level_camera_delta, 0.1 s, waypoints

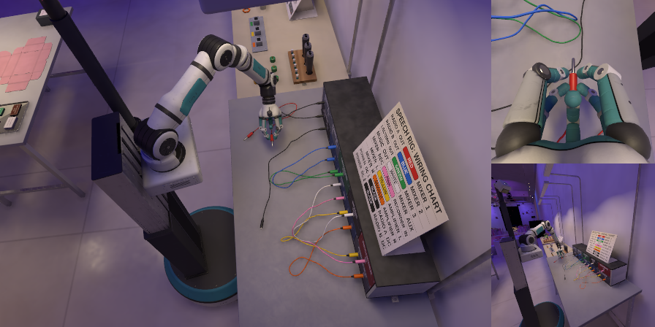R -41 1275 950, 1 75 -67, -60 53 59, 24, tips 0 -24 147, 23 -8 147, 6 14 145, 12 -17 93, -14 -2 145. Base. Camera 2225, -11 84 53, 99 13 0

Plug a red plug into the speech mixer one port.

R540500480500449499485t500500500i500500500m491492493r500500500l510506493 B500500500
